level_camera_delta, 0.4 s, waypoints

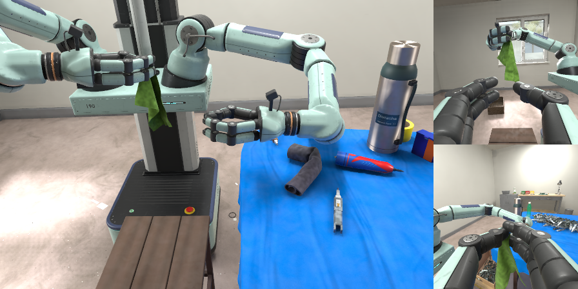R -178 223 743, 94 14 31, 30 9 -95, 0, tips 0 -4 175, 15 3 177, -15 5 178. L -36 372 728, -100 -8 2, 2 -1 100, 28, tips 0 26 176, 15 -25 178, -15 -24 178. Camera 1277, -3 52 86, 100 7 0

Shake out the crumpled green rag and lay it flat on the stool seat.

Rt500526485i500480489m500478488 L500500500500500500501t500501500i500500500m500500500
